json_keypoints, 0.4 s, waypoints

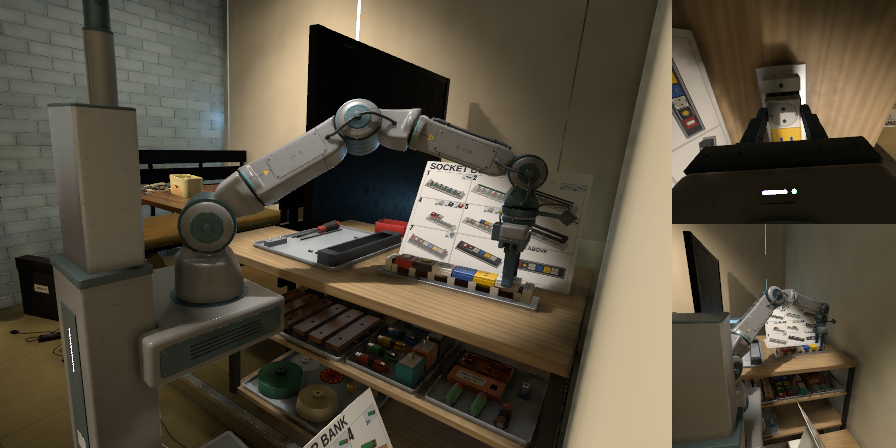R 465 -505 50, 0 0 -100, -99 -15 0, 48. Base. Camera -367 -729 323, 74 64 -22, 66 -75 5
{"arm": {"points": [464.5, -504.7, 170.0, 498.5, -500.1, 50.0, 431.1, -510.5, 49.9]}, "base": [0.0, 0.0, 0.000]}

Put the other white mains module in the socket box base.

{"arm": {"points": [463.9, -504.7, 171.9, 493.0, -499.8, 52.0, 435.6, -509.2, 51.8]}}
